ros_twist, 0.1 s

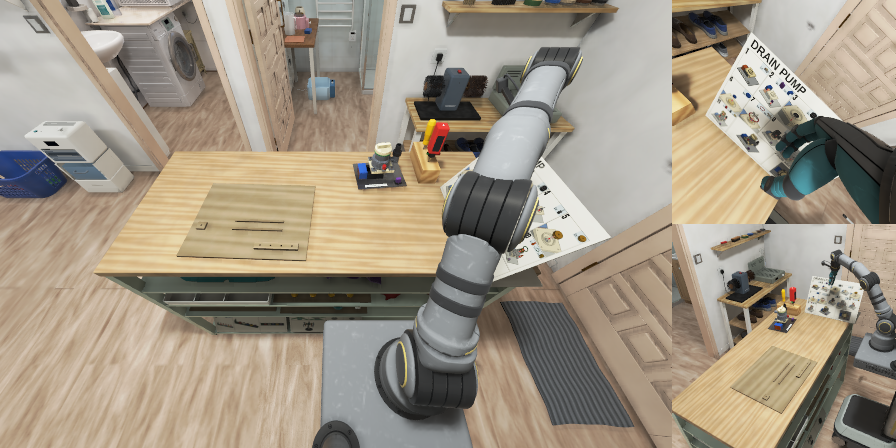R 493 -233 305, 10 35 -93, 4 -94 -35, 35, tips 13 16 104, 20 63 105, 6 63 105. Base. Head 0 53. Camera 14 158 675, 60 0 -80, 0 -100 0

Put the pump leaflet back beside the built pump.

twist: {linear: {x: -0.037, y: -0.059, z: 0.045}, angular: {x: 0.06, y: 0.21, z: -0.03}}
gripper: {position: 0.035}
thumb: {thumb_x: 0.000, thumb_y: 0.000, thumb_z: 0.000}
index: {index_x: 0.000, index_y: 0.000, index_z: 0.000}
middle: {middle_x: 0.000, middle_y: 0.000, middle_z: 0.000}
cmd_vel: {linear: {x: 0.000, y: 0.000}, angular: {z: 0.00}}
head: {pan: 0.00, tilt: 0.00}
